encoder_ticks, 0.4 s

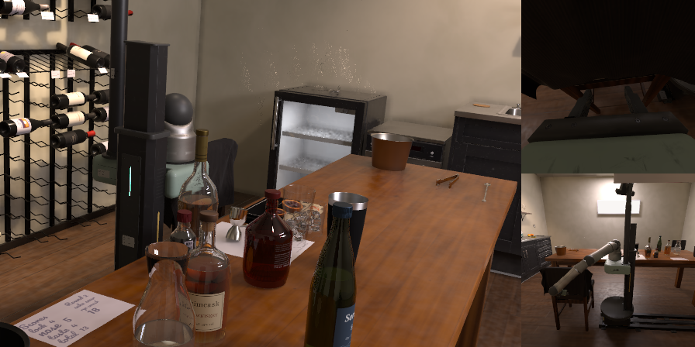R joints -58 99 -39 41 3 81 140, 526 283 579, 8 -80 -60, -99 -3 -10, 60. Torso joints 460. Base. Camera -1702 -1171 1331, 87 42 -24, 45 -89 8
1388,3179,1607,2509,2081,2974,3637,60,460,0,0,2048

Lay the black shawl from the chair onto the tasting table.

1392,3181,1608,2514,2081,2969,3637,60,460,0,0,2048
